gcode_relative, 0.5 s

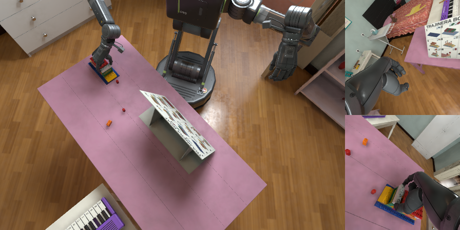R 436 -379 96, 0 0 -100, 87 -50 0, 38, tips 16 11 124, 15 83 125, 6 45 62, -10 43 56, -22 42 51. L 390 428 408, 0 -1 -100, -97 -25 0, 26, tips 15 -26 124, 21 -67 126, 4 -67 125, -12 -68 122, -28 -70 109. Base. Camera 1014 186 1223, -35 -9 -93, -32 95 3

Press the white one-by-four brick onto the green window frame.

T1 G91 G1 X-1.6 Y0.3 Z-0.9 A0.0 B0.0 C0.0 S23.2
T2 G91 G1 X0.0 Y0.3 Z-0.1
